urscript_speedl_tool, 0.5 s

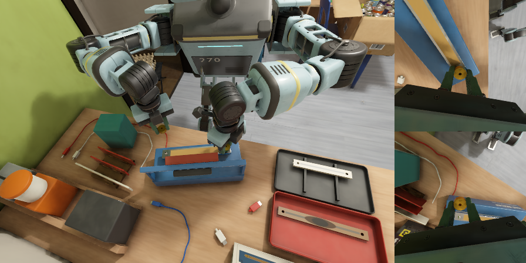R -178 494 357, 0 100 0, 91 0 41, 27. L 32 525 292, 0 100 0, 65 0 76, 27. Camera 624, -9 82 56, 99 11 0

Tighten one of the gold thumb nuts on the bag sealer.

speedl(in_tool([0.000, 0.000, 0.000, 0.00, 0.00, 0.00]), a=5) # right
rq_move(215) # right
speedl(in_tool([0.000, 0.001, 0.000, 0.00, 0.00, 0.34]), a=5) # left
rq_move(215) # left
